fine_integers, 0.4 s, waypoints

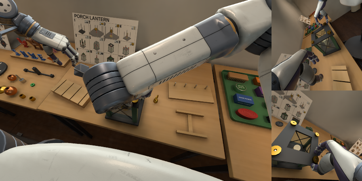R 333 75 986, 1 0 -100, 95 -31 0, 35, tips 14 21 124, 23 71 125, 6 71 125, -10 41 62, -21 40 56. L 425 394 1003, 0 0 -100, -25 97 0, 44, tips 15 -17 124, 24 -77 125, 6 -76 125, -10 -40 66, -21 -39 59. Base. Head 14 55. Camera 120 17 1349, 56 14 -82, 24 -97 0
33260,7507,98568,25368,18511,91,3484,1449,2120,12437,2344,7076,12530,608,7132,12516,-998,4052,6172,-2129,3962,5575,42526,39370,100314,3924,-31164,-22,4384,1500,-1736,12407,2368,-7653,12512,587,-7588,12496,-954,-4027,6563,-2142,-3931,5922,0,0,0,2398,9610

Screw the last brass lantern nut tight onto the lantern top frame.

33233,7348,98536,17665,25974,53,3454,1469,2188,12487,2340,7078,12494,614,7175,12482,-985,3997,6565,-2143,3953,5863,42512,39370,100295,3924,-31164,-23,4375,1513,-1713,12408,2365,-7665,12512,584,-7594,12492,-959,-4040,6530,-2134,-3964,5883,1,4,-1,2404,9608
